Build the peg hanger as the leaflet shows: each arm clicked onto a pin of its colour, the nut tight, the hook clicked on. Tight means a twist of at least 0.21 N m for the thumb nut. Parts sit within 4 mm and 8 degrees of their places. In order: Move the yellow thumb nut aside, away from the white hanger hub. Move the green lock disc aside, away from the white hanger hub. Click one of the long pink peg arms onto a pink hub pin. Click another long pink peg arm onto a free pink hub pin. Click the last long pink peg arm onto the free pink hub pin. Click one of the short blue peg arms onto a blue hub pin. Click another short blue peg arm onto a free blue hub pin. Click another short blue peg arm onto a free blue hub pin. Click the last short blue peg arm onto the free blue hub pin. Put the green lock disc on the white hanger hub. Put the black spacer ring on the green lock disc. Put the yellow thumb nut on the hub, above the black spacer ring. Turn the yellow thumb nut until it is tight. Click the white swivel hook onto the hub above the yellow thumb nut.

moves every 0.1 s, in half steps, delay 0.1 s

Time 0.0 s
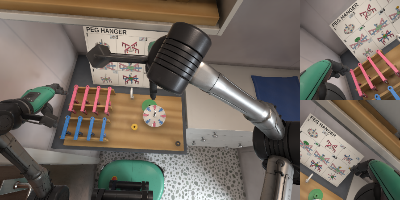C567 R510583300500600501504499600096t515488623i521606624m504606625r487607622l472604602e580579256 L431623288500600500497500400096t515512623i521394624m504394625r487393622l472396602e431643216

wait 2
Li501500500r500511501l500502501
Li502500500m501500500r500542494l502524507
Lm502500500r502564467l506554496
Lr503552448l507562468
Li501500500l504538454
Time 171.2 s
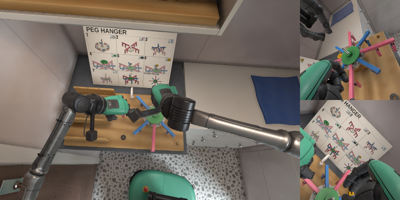C567 R516625297500600500483500598010t515534624i524559625m507559625r490540566l479539559e599565239 L481646290500600501405500469021t517479607i517428607m506456574r490460566l478461559e431613208

hold
hold
hold
L500508496500492500500
L498518488500484500500
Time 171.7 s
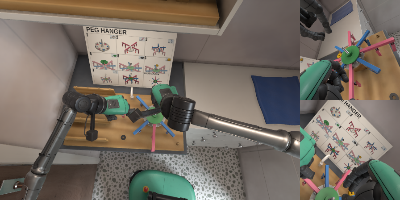C567 R516625297500600500483500598010t515534624i524559625m507559625r490540566l479539559e599565239 L482646290500600500405500468021t517478607i517428607m506456574r490460566l478461559e431613207

L500528480500476500500
L499534476500470500500
L500538474500468500500
L499540476500468500500
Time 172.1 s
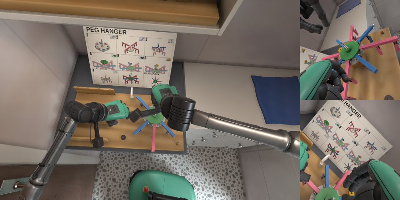C567 R516625297500600500483500598010t515534624i524559625m507559625r490540566l479539559e599565239 L481653285500600500413500451021t517479607i517428607m506456574r490460566l478461559e429615198

L499540476500466500500
L499540476500466500500
L499540476502468501500
L499540476502468501500
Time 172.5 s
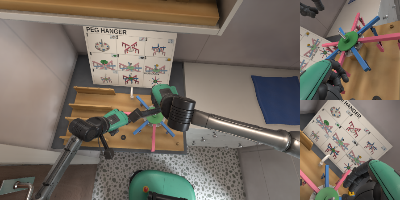C567 R516625297500600500483500598010t515534624i524559625m507559625r490540566l479539559e599565239 L481661280500600500428500430021t517479607i517428607m506456574r490460566l478461559e431619187

L501540477500466500500
L501540478500468500500
L501538483500474500500
L501534487500482500500
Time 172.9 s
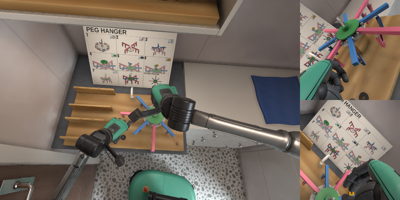C567 R516625296500600500483500598010t515534624i524559625m507559625r490540566l479539559e599565239 L481670276501600500447500415021t517479607i517428607m506456574r490460566l478461559e435623178

L501526494499490502500
L502522496501496503500
L501512498502498501500
hold
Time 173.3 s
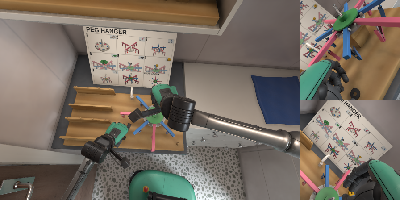C567 R516625297500600500483500598010t515534624i524559625m507559625r490540566l479539559e599565239 L481676275500600500453500412021t517478607i517428607m506456574r490460566l478461559e437625176

hold
hold
L496510500
L493520501
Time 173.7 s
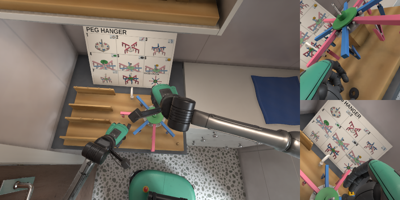C567 R516625296500600500483500598010t515534624i524559625m507559625r490540566l479539559e599565239 L480677274500600500453500412021t517478607i517428607m506456574r490460566l478461559e437625175

L496520500
L500514500
L500510500
L500506500
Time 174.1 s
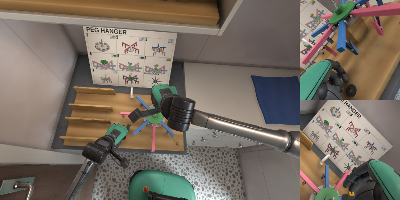C567 R516625297500600500483500598010t515534624i524559625m507559625r490540566l479539559e599565239 L480681275500600500453500412021t517478607i517428607m506456574r490460566l478461559e438626175

hold
hold
Lt501495500i500504501
hold
Li501504501
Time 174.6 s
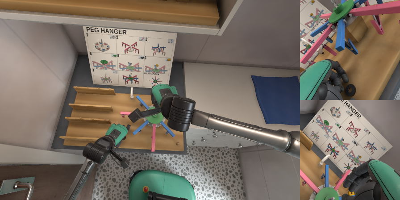C567 R516625297500600500483500598010t515534624i524559625m507559625r490540566l479539559e599565239 L480681275500600500453500412017t517475607i517431608m506456574r490460566l478461559e438626175

Lt500497499i500505500
Li501505500
Lt500498500i500505500
Lt500498500i500505500
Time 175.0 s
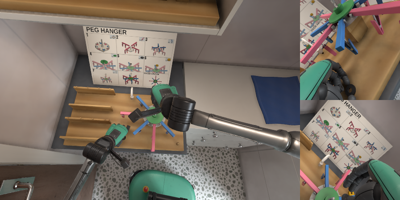C567 R516625297500600500483500598010t515534624i524559625m507559625r490540566l479539559e599565239 L480681275500600500453500412011t517472606i518436607m506457574r490460566l478461559e438626175

Lt500497500i500505500
Lt500500499i500501499
L500498500t501498498i501503498m500500497r500500497l500500498
L500492500l501500497
L500486500t501496499i501504499m500500497r500500497
L500484500t500497499m500500497r500500497l501499498
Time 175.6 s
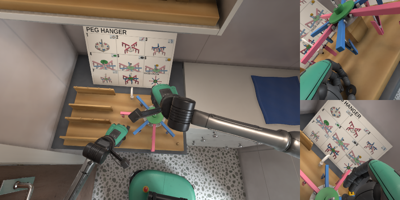C567 R516625297500600500483500598010t515534624i524559625m507559625r490540566l479539559e599565239 L480680275500600500453500412009t518471606i518437608m506457571r490460563l479461557e437626175

L500482500m500500497r500500497l500500498
L500484500i500505498m500500497l500500498
L500490500m500500497r500500497l500500498
hold
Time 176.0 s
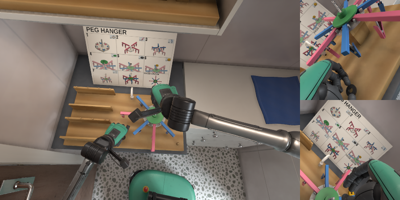C567 R516625297500600500483500598010t515534624i524559625m507559625r490540566l479539559e599565239 L480676275500600500453500412009t518471607i518437608m506456568r490460560l479461555e437625175

Lm500499498r500499498l500499498
hold
R503498499 L500496500
R519490495500498500500e526506500 L500484500m500500499r499499499l500499499
R541480489500496500500e552516500 L500468500
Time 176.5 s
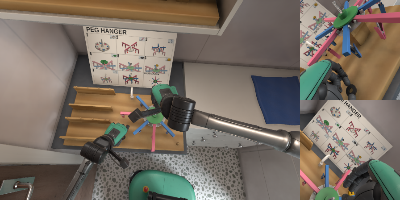C567 R516625296500600500482500598010t515534624i524559625m507559625r490540566l479539559e601566239 L480676275500600500453500412009t518471607i518437608m506455565r490459558l478460552e436625176

R565472484500496500500 L504452502
R580464482500494500500 L507438505
R587460480500494500500 L516434509
R586460478498494499500 L524438515498500499500
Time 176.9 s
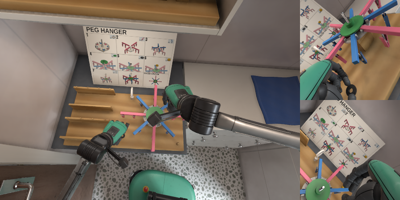C567 R531619293500600501479499598010t515534624i524559625m507559625r490540566l479539559e619564236 L481665275500600500453501412009t518471607i518437608m506456565r490458557l478459552e434623178

R585460480498492499500 L535446524
R587460480498492499500 L548454531497500497500
R587460480498494499500 L555458534
R587462480498494499500 L559460536499500497500
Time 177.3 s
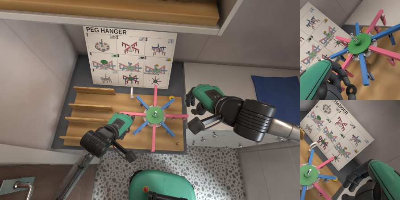C567 R549610289500600501474499597010t515534624i524559625m507559625r490540566l479539559e636562228 L489654280502600499453500412009t518471607i518437608m506456565r490458557l478459552e434623192

R587460480498494499500 L561464535500500496500
R587460480498492499500 L560468537
R585460480498492499500 L562470537499500497500t498498498r500499500
R582460481498494499500 L562470537499500497500
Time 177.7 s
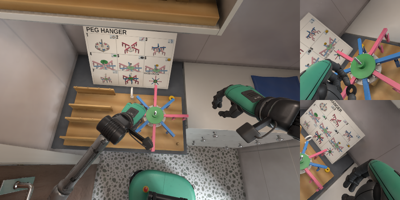C567 R568602284500600500469500595010t515534624i524559625m507559625r490540566l479539559e651561216 L502646288504600498453500412009t518471607i518437608m506456565r490458557l478459552e440625207

R570468484498496499500 L563472536500500496500
R549478488500496500500 L559478534500500496500
R524488495 L540494524
R507496499 L518510510
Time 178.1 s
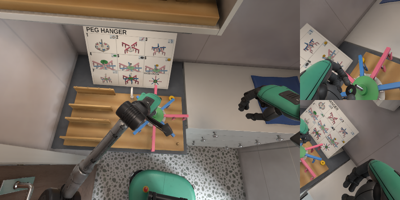C567 R581596281500600501466499594010t515534624i524559625m507559625r490540566l479539559e658562208 L515641296506600496453500412009t517470606i518437608m506456565r490458557l478459552e449627219

hold
L498504499
hold
hold
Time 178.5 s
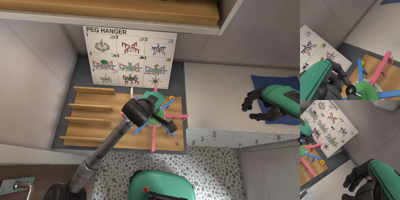C567 R581596281500600500466500594010t515534624i524559625m507559625r490540566l479539559e658562208 L516643296506600497453500412009t517470606i518437608m506456565r490458557l478459552e449628219

hold
hold
L498506499
L496512498
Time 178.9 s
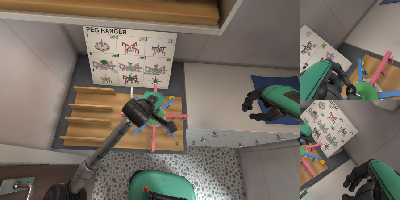C567 R581596281500600500466500594010t515534624i524559625m507559625r490540566l479539559e658562208 L516643296506600497453500412009t517470606i518437608m506456565r490458557l478459552e449628218

L496512498
L498510499
hold
L501504498
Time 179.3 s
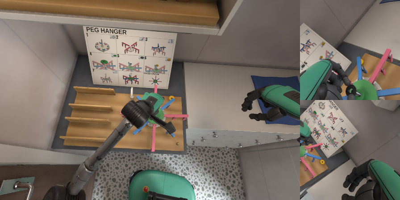C567 R581596281500600500466500594010t515534624i524559625m507559625r490540566l479539559e658562209 L516646296506600497453500412009t517470606i518437608m506456565r490458557l478459552e449628217

hold
hold
L500500500
L500502500
L500506500
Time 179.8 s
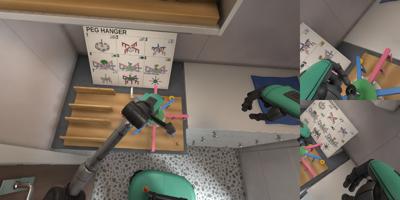C567 R581596281500600500466500594010t515534624i524559625m507559625r490540566l479539559e658562209 L516646296506600497453500412009t517470606i518437608m506456565r490458557l478459552e449628217

L500508500
L500510500
L500512500
L501514498
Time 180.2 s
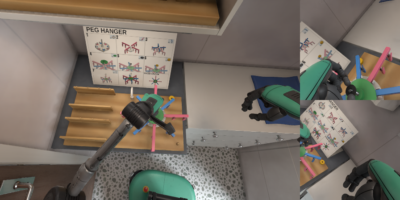C567 R581596281500600500466500594010t515534624i524559625m507559625r490540566l479539559e658562209 L516648296506600497453500412009t517470606i518437608m506456565r490458557l478459552e449629216

L501516498t500498499i501506497
L501518498
L501518498
L501516498
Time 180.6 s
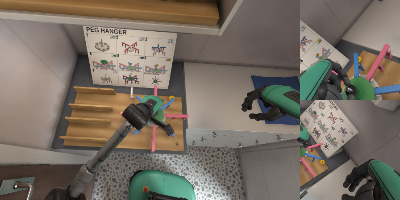C567 R581596281500600500466500594010t515534624i524559625m507559625r490540566l479539559e658562209 L516652296506600497453500412009t517470607i518437608m506456565r490458557l478459552e449629215

L500512500
L500506500
hold
L501500498
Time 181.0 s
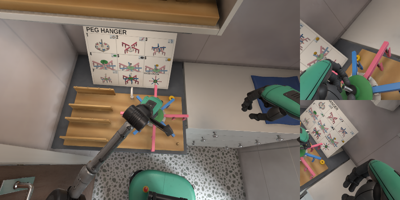C567 R581596281500600500466500594010t515534624i524559625m507559625r490540566l479539559e658562209 L516654296506600497453500412009t517470607i518437608m506456565r490458557l478459552e449630214

hold
Lt501499499i501504498
Lt500499500i500502500
Lt500501500i500499500
Lt500502500
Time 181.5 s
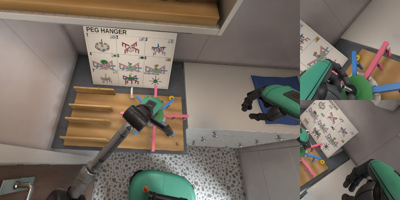C567 R581596281500600500466500594010t515534624i524559625m507559625r490540566l479539559e658562209 L516654296506600497453500412009t517471607i518437609m506456565r490458557l478459552e449630214

Lt500503500i500498499
Lt500503500i500497500
Lt499506501i499493500m500501504r500502503l500501502
Lt500507500i499491500m500500506r500502504l500500503
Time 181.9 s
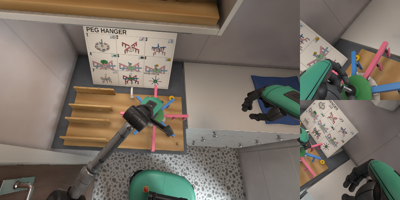C567 R581596281500600500466500594010t515534624i524559625m507559625r490540566l479539559e658562208 L516654296506600497453500412015t516475607i517433608m506456565r490458558l478459552e449630214

Lt500505500m500500506r500503504l500501503
L500500500t500502499m500500505r500502503
Li500499500m500500504r500501503l501502504
hold
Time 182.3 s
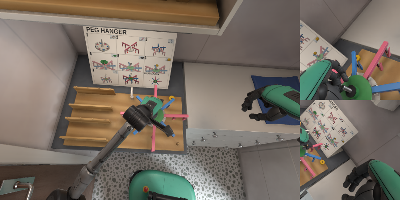C567 R581596281500600500466500594010t515534624i524559625m507559625r490540566l479539559e658562208 L516654296506600497453500412023t516480607i517426608m506456573r490461563l478460556e449630214

L500498500
Lr500499502l500500502
L500494500
L500478500
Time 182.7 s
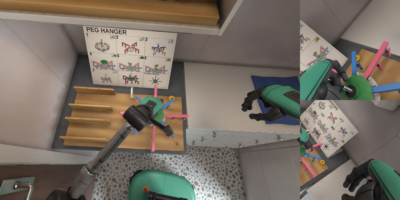C567 R581596281500600500466500594010t515534624i524559625m507559625r490540566l479539559e658562209 L516654296506600497453500412023t516479606i517426608m506456574r490460565l478461559e449630214

L503462503500502500500
L513452516500514500500r500500501
L527456533501528503500
L542472550501542503500
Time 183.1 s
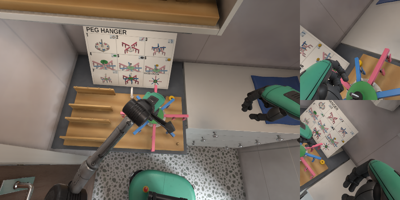C567 R581596281500600500466500594010t515534624i524559625m507559625r490540566l479539559e658562208 L519645300505600497444500417023t516479606i517426608m506456574r490460566l478461559e451627221

L554488562501550503500
L558500568503554503500
L558506568506556502500
L556510567506556502500
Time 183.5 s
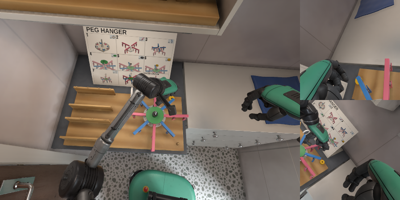C567 R581596281500600500466500594010t515534624i524559625m507559625r490540566l479539559e658562209 L530644314502600497417500445023t516479606i517426608m506456574r490460566l478461559e465622237

L552512566504554502500
L543512553504544502500
L531508535504532500500
L514504517504518500500
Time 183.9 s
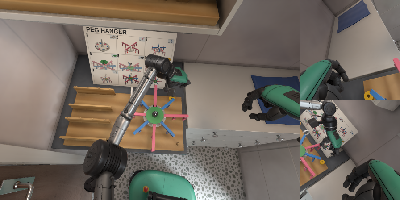C567 R581596281500600500466500594010t515534624i524559625m507559625r490540566l479539559e658562209 L540646325500600499403500475023t516479606i517426608m506456574r490460566l478461559e480613249

hold
hold
hold
hold
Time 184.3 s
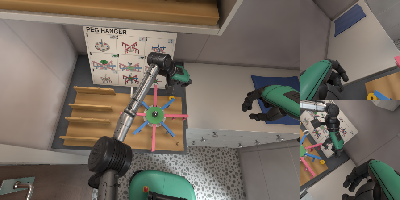C567 R581596281500600500466500594010t515534624i524559625m507559625r490540566l479539559e658562209 L540646326500600500403500478023t516479606i517426608m506456574r490460566l478461559e481612249

hold
Lt500501501i500499502m500500501
Lt501505508i500493510m499500512
Lt502515516i501481516m498486535
Lt500526516i504473513m499463547
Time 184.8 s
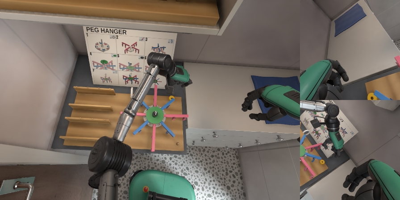C567 R581596281500600500466500594010t515534624i524559625m507559625r490540566l479539559e658562208 L540646326500600500403500477028t517482611i516421615m506457581r490460566l478461559e481612249

Lt499526509i506478506m501442538
Li506489501m502456517
Lt498508499i504496500m502473502
Lm500488499
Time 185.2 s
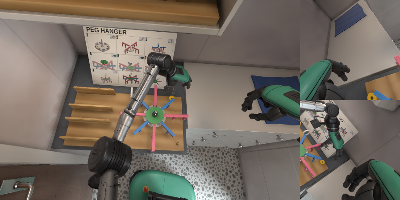C567 R581596281500600500466500594010t515534624i524559625m507559625r490540566l479539559e658562208 L540646326500600500403500477096t516510624i523395625m506402626r490460566l478461559e481612249

hold
Lm500497500
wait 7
L500502500t500490502i500505501m500505500
L501504498t500484502i500511501m500510500
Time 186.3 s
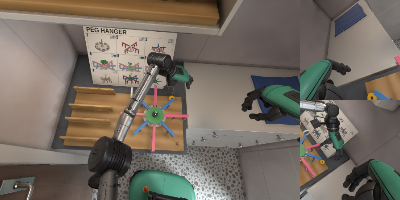C567 R581596281500600500466500594010t515534624i524559625m507559625r490540566l479539559e658562209 L540646326500600500403500477096t515512623i524396625m506394625r490460566l478461559e481612249

L501506498t500484501i500511500m500511500
L500508500t500489500m500512500
L500512500t500490500i500506499m500512500
L498514499t500493500i500510500m500512500
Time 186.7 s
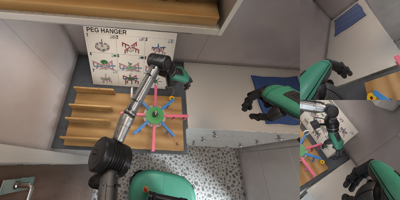C567 R581596281500600500466500594010t515534624i524559625m507559625r490540566l479539559e658562209 L540648326500600500403500477071t515494625i524409625m506408625r490460566l478461559e482613249

L498516499t500494500i500512500m500512500
L500522500i500511500m500506500
L501536498t500497500i500505500m500505500
L501548498t500497500i500503500m500504500
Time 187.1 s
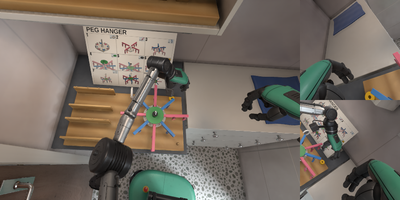C567 R581596281500600500466500594010t515534624i524559625m507559625r490540566l479539559e658562208 L540653326500600500403500477051t515487625i523422626m506420626r490460566l478461559e482614248

L501558498t500497500
L500560500i500503500
L501554498t501489498i500507499m500506498r500499498l501500498
L498542499t500498500i500501500m500501500r500499500l501500500
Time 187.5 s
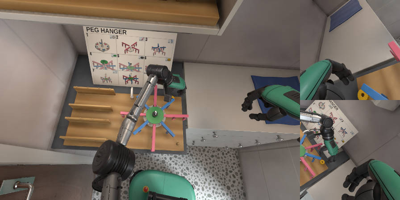C567 R581596281500600500466500594010t515534624i524559625m507559625r490540566l479539559e658562209 L540665326500600500403500477045t515484625i523424626m506424625r490460566l478461559e484617247

L500528500i500498500m500499500
L501516498r500500501l500500501
L501506498t500502500m500498500
hold
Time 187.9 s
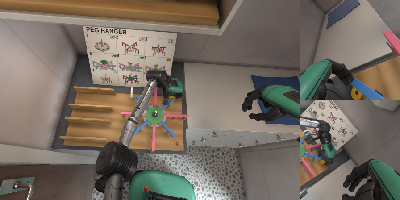C567 R581596281500600500466500594010t515534624i524559625m507559625r490540566l479539559e658562209 L540671326500600500403500477043t515482625i523424625m506424625r490459566l479461559e485618246

hold
hold
L501512503
L503522503
L503524503
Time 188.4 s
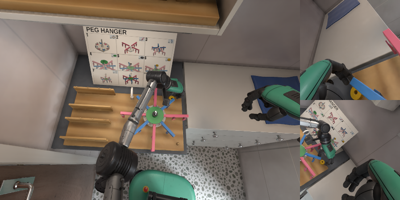C567 R581596281500600500466500594010t515534624i524559625m507559625r490540566l479539559e658562208 L540673326500600500403500477044t515482624i524424625m506424625r490460566l479461560e487618246

L502520501
L500512500500502500500
hold
hold
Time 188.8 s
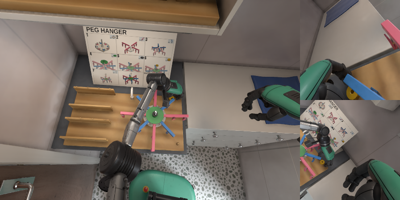C567 R581596281500600500466500594010t515534624i524559625m507559625r490540566l479539559e658562209 L541676326501600500403501478044t515482624i523424625m506424625r490460566l479461560e488617247

hold
Lt500494500i500505500m500505500
L500502500t500488500i500511500m500511500
L500504500t500488500i500512500m500512500
L498504499t500499500i500503500m500501500
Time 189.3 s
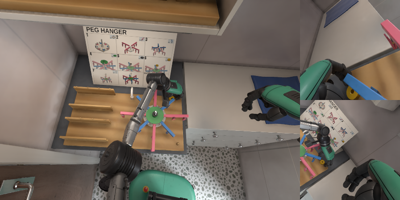C567 R581596281500600500466500594010t515534624i524559625m507559625r490540566l479539559e658562208 L541676326501600500403501478030t515475624i524429626m506431625r490460566l479461560e489617247

Lt500494499i500503499m500502499r500500499l500500499
Lt501486496i499506498m500506497r500500497l500500497
Lt502478493i499511497m499511496l501500497
Lt502481494i499511497r500500497
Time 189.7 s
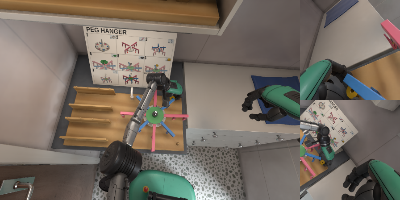C567 R581596281500600500466500594010t515534624i524559625m507559625r490540566l479539559e658562208 L541676326501600500403501478023t515470624i524432625m506433625r490460564l479461558e488617247

Li499512497r500500497l501499498
Lm500510497l501499498
Lr500500497l500500498
L498502499r500500497l500500498
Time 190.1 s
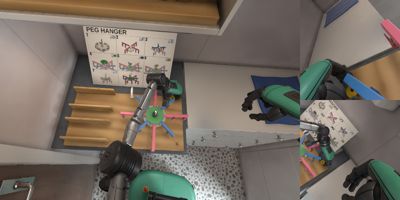C567 R581596281500600500466500594010t515534624i524559625m507559625r490540566l479539559e658562209 L541676326501600500403501478022t515470624i524433625m506434625r490460561l479460555e488617247

L498500499
L498496499i498510497r500499497l500499498
L500490500
L500486500
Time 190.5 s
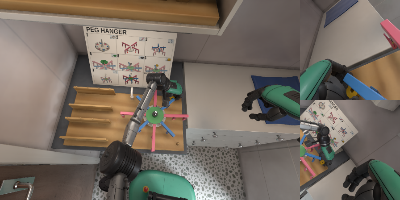C567 R581596281500600500466500594010t515534624i524559625m507559625r490540566l479539559e658562209 L541676326500600500402500478022t515470624i524433625m506434625r490459558l479460553e488617247

L500480500r500499499l500499499
L500478500
L502484501
Lt501482494r499499499
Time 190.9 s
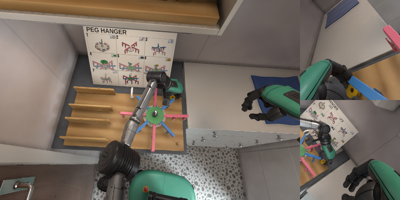C567 R581596281500600500466500594010t515534624i524559625m507559625r490540566l479539559e658562209 L541672326500600500402500478022t515470624i524433625m506434625r490458557l478459551e487617247

hold
hold
Le492494503
Le482486507
